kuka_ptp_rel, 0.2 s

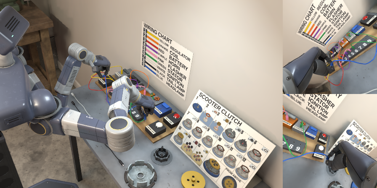R joints 52 98 -93 105 61 -73 72, 527 -226 166, -1 -4 -100, 97 -23 0, 0, tips 15 36 125, 16 58 127, 6 44 67, -10 42 60, -21 40 55. L joints -60 54 35 110 -56 -101 -16, 475 76 232, 9 20 -98, -100 -1 -10, 0, tips 14 -35 125, 16 -58 127, 7 -44 68, -10 -42 60, -22 -41 54. Torso joints 561. Base. Camera -93 -1022 1114, 46 62 -63, 82 -57 4

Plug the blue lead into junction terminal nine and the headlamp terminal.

R: PTP_REL {A1 4.53, A2 -3.96, A3 2.74, A4 -3.39, A5 4.53, A6 7.63, A7 -8.50}
R: GRIP(0.0)
R: SET_thumb({thumb_x -0.7, thumb_y 1.4, thumb_z 0.1})
R: SET_index({index_x -0.1, index_y -1.9, index_z -1.0})
R: SET_middle({middle_x 0.0, middle_y 0.0, middle_z -2.1})
R: SET_ring({ring_x 0.1, ring_y 1.0, ring_z -1.9})
R: SET_little({little_x 0.0, little_y 0.8, little_z -1.8})
L: PTP_REL {A1 0.42, A2 2.67, A3 0.89, A4 -4.83, A5 2.38, A6 1.13, A7 3.29}
L: GRIP(0.0)
